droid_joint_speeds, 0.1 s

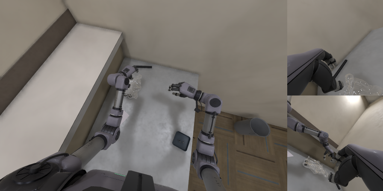R joints 13 16 107 85 -77 -55, 506 -122 222, 20 61 -77, 24 73 64, 32, tips 15 23 124, 23 70 126, 5 70 125, -11 40 66, -27 38 59. L joints 17 -5 93 18 -56 -25, 632 178 142, 35 -13 -93, -86 35 -37, 47, tips 15 -16 124, 23 -78 125, 5 -78 126, -11 -40 66, -27 -38 60. Torso joints 483. Base. Camera 215 12 810, 35 8 -93, 21 -98 0

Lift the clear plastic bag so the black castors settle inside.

[0.00, 0.00, 0.00, 0.00, 0.00, 0.00, 0.67, 0.000, 0.000, 0.000, 0.000, 0.000, 0.000, 0.000, 0.000, 0.000, 0.000, 0.000, 0.000, 0.000, 0.000, 0.000, -0.17, -0.06, 0.48, 0.47, -0.44, -0.45, 0.51, 0.000, 0.000, 0.000, 0.000, 0.000, 0.000, 0.000, 0.000, 0.000, 0.000, 0.000, 0.000, 0.000, 0.000, 0.000, 0.000, 0.000, 0.000, 0.00]
